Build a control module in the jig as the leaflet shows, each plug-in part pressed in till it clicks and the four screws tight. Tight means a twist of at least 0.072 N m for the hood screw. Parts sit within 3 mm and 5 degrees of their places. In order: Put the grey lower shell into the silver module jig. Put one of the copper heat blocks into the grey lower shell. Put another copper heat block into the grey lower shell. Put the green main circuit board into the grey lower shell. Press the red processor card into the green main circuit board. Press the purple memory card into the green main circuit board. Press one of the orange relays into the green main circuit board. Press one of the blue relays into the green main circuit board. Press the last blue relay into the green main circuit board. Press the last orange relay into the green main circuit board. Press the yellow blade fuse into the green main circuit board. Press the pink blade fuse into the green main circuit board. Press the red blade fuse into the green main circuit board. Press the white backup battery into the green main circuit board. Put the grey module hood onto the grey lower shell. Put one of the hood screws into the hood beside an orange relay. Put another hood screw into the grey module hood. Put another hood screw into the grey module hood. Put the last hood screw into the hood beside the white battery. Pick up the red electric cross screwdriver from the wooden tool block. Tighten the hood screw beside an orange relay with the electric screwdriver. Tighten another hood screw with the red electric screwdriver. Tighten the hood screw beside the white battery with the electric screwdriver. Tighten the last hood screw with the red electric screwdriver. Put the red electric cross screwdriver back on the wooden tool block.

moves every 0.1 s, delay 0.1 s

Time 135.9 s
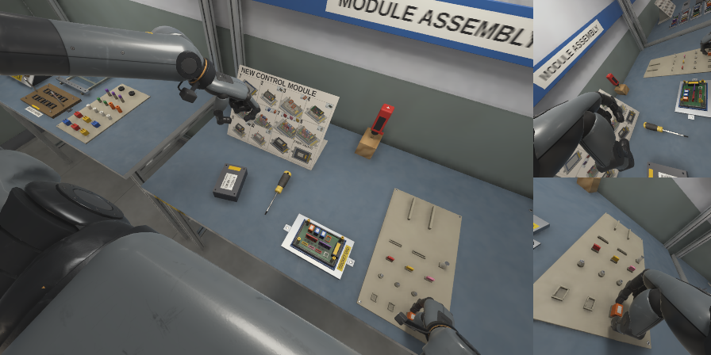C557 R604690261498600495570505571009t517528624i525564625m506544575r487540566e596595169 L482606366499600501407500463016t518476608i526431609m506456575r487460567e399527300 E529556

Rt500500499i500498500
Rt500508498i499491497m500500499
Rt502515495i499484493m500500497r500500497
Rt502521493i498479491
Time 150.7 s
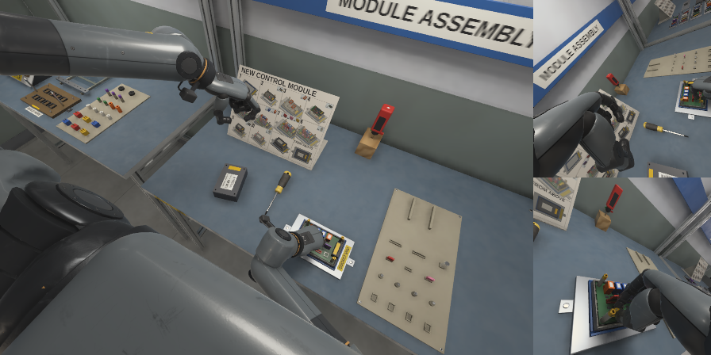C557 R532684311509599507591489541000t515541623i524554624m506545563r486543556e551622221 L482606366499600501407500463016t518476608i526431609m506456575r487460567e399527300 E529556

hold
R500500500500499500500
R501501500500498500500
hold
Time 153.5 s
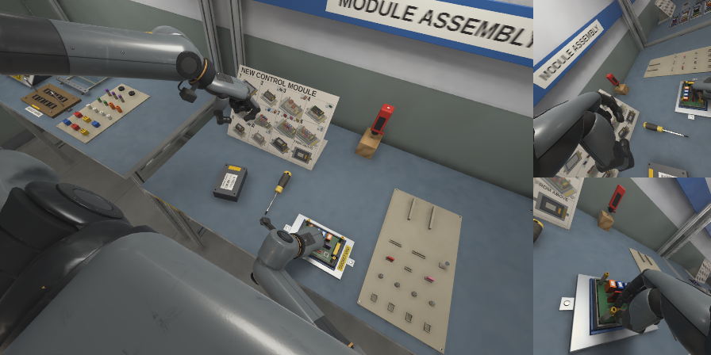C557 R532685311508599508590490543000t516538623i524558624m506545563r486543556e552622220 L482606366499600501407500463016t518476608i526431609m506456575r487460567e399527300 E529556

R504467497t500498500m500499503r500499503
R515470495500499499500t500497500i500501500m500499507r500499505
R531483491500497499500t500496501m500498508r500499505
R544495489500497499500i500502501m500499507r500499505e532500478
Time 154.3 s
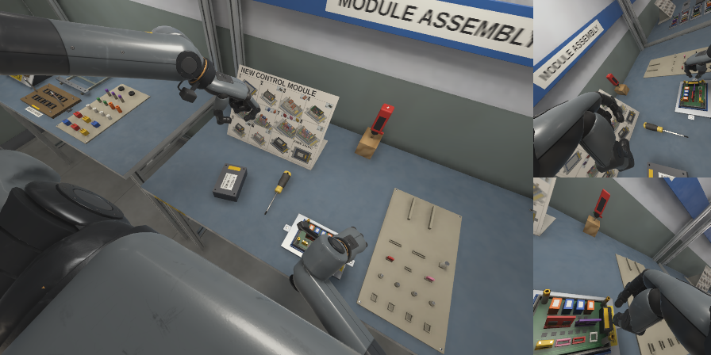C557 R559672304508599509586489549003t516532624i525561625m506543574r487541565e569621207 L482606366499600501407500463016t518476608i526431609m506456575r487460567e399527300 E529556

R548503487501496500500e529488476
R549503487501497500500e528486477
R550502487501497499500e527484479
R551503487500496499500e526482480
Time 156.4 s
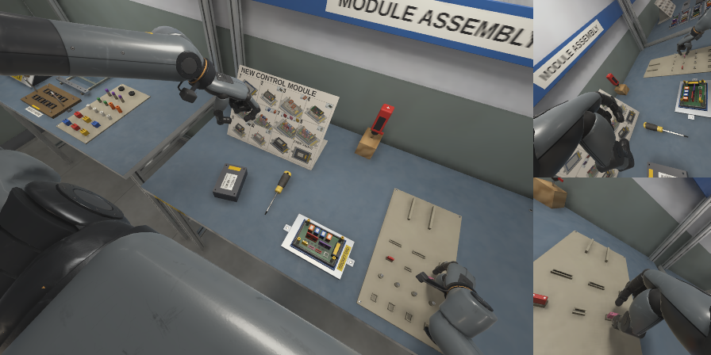C557 R628687287507599513576487564007t516530624i525562625m506544575r487540567e600602185 L482606366499600501407500463016t518476608i526431609m506456575r487460567e399527300 E529556

R499508498500501499500
R500506499
R500504500500500500500
hold
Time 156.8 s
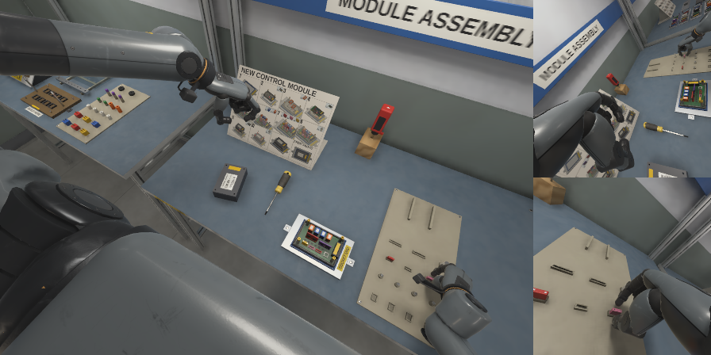C557 R628690286508599512577486563007t516530624i525562625m506544575r487540567e598604186 L482606366499600501407500463016t518476608i526431609m506456575r487460567e399527300 E529556

hold
Rt501503500i500496500
Rt500505500i499494500
Rt500505500i499494500
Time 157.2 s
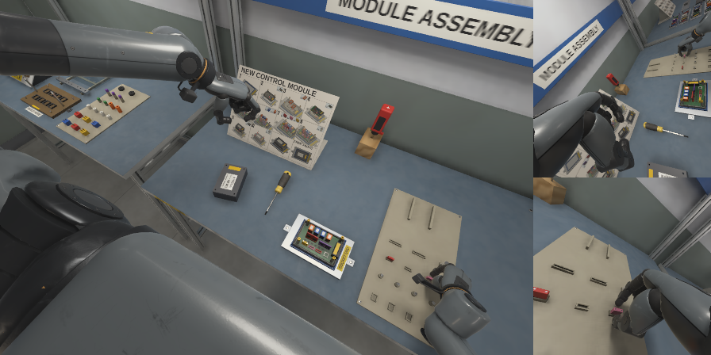C557 R628691286507599513577486563005t517531624i525561625m506544575r487540567e598604186 L482606366499600501407500463016t518476608i526431609m506456575r487460567e399527300 E529556

Rt500505500i499493500
Rt500504500i499493500
Rt500504500
Rt501503499i500494498
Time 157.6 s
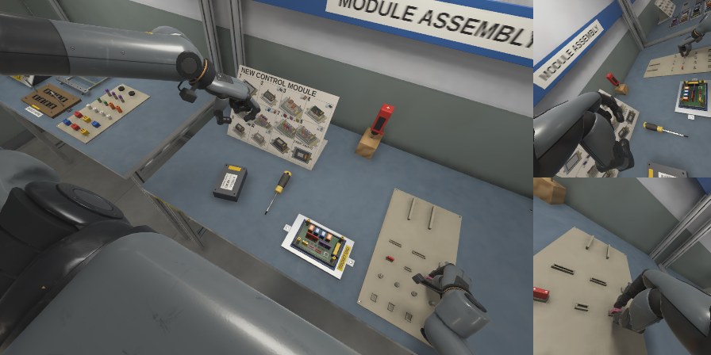C557 R628691286507599513577486563000t516536624i524554626m506544575r487540567e598604186 L482606366499600501407500463016t518476608i526431609m506456575r487460567e399527300 E529556

Rt502512496i499487495m500500498r500500498
R500501499t503521492i498481491m500500497r500500497
Rt503524490i498480490
Rt504524490m500500497r500500497
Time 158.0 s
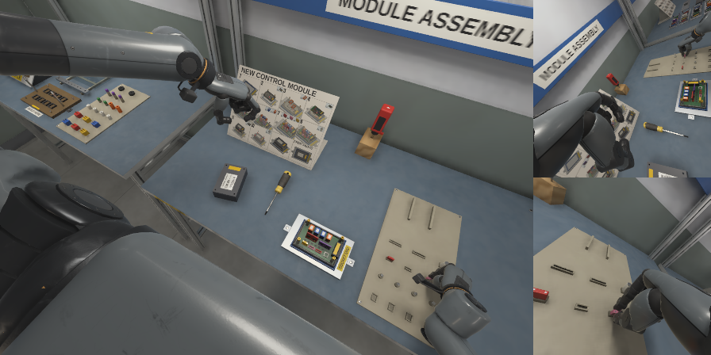C557 R628691286507599513577486563000t515536624i524551625m506544572r487540564e598604186 L482606366499600501407500463016t518476608i526431609m506456575r487460567e399527300 E529556

Rt504521491i498479489m500500497r500500497
Rt505520492m500500497
R501498499t505519492i498477488m500500497r500500497
R500489499
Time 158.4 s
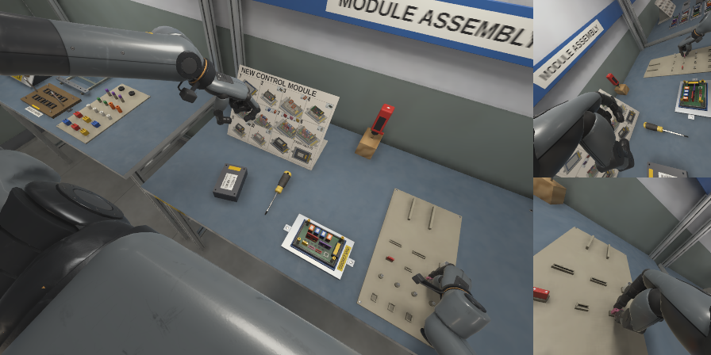C557 R628691286507599513577486563000t515539623i524552625m506544569r487540561e598604186 L482606366499600501407500463016t518476608i526431609m506456575r487460567e399527300 E529556

R499477499m500500497r500501497
R495467500e513484490
R489464503500501500500i498479489m500500497r500501498e512485492
R474473508500502500500e502497498
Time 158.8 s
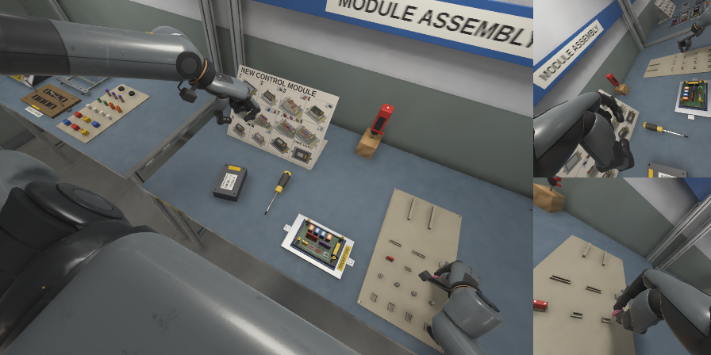C557 R626680286508599513577486563000t513539622i524551625m506544566r487541558e601600183 L482606366499600501407500463016t518476608i526431609m506456575r487460567e399527300 E529556

R460486512499503500500
R451493514499503500500t508519492m500501499r500501499
R448494514500503500500
R448495514500503500500e481521515
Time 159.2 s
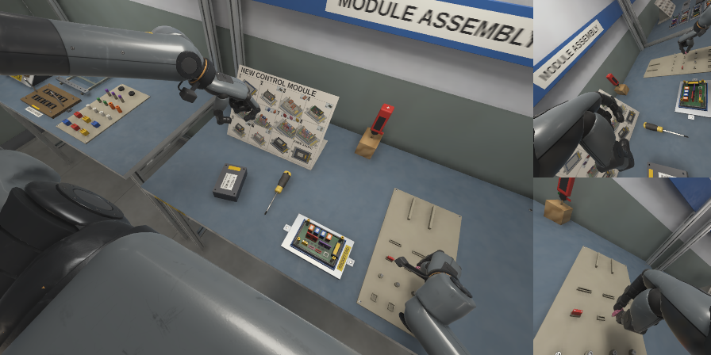C557 R611674290508599512579486560000t513539622i524551625m506544564r487541557e598603184 L482606366499600501407500463016t518476608i526431609m506456575r487460567e399527300 E529556

R448496515499504500500t509519493r500501500e481521519
R448496515499504500500e477521521
R448496514500503501500e474519520
R447497515500503501500e473518522
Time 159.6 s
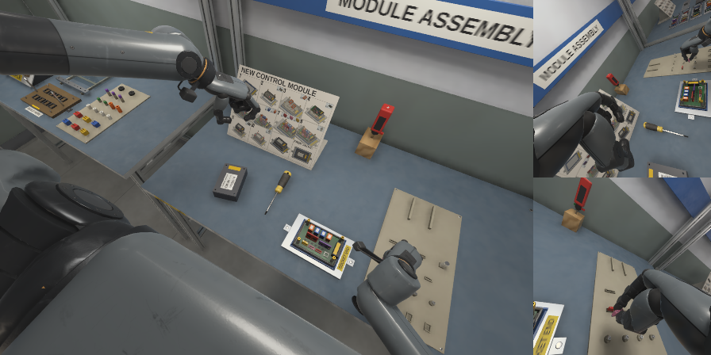C557 R588672296509599511582486555000t513539622i524551625m506545564r486543557e588612191 L482606366499600501407500463016t518476608i526431609m506456575r487460567e399527300 E529556

R448497515500503500500e472517526
R448497515499503500500t510519492e470515527
R449496514499503500500e469512527
R448495514500503500500e468509527
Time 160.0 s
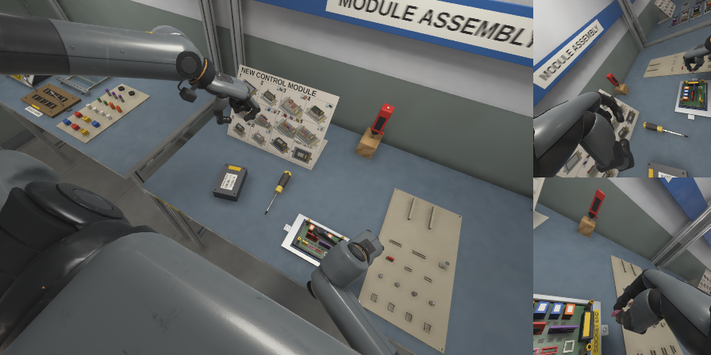C557 R565670302509599510585487551000t513539622i524551625m506545564r486543557e576620202 L482606366499600501407500463016t518476608i526431609m506456575r487460567e399527300 E529556

R450496513500504501500e468507526
R457501511500503501500
R466506508500502500500
R479513505
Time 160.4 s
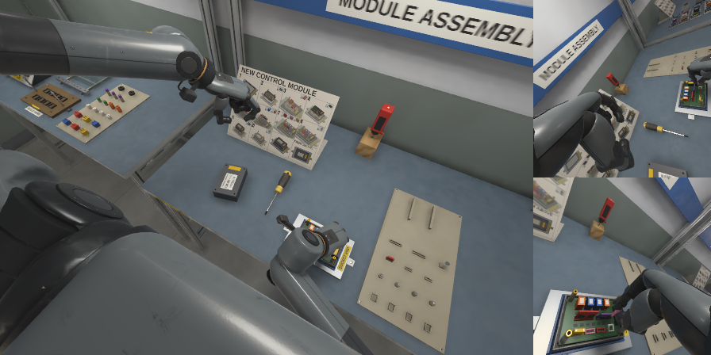C557 R542670308509599510588487546000t514539622i524551625m506545564r486543557e562623212 L482606366499600501407500463016t518476608i526431609m506456575r487460567e399527300 E529556

R490518502t511520492
R497521500500500501500
R500521499
R501519499
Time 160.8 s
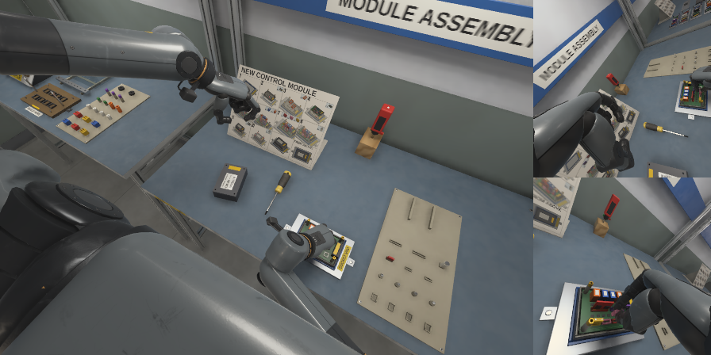C557 R538676309510599509588487546000t514539622i524551625m506545564r486543557e557623216 L482606366499600501407500463016t518476608i526431609m506456575r487460567e399527300 E529556

R501514499
R500507500
hold
hold
